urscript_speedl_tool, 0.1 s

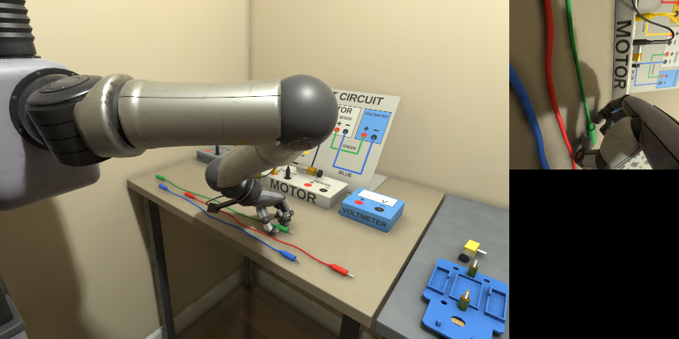R 72 403 585, 49 79 -37, 60 1 80, 14, tips 14 21 90, 14 58 91, 5 36 62, -8 34 55. Base. Camera 404, 1 39 92, 100 -1 0

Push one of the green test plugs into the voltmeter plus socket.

speedl(in_tool([0.000, 0.000, 0.000, 0.00, 0.00, 0.00]), a=5)
rq_move(235)
set_thumb([0.000, 0.000, 0.000])
set_index([0.000, 0.000, 0.000])
set_middle([0.000, 0.000, 0.000])
set_ring([0.000, 0.000, 0.000])
set_base([0.000, 0.000, 0.00])
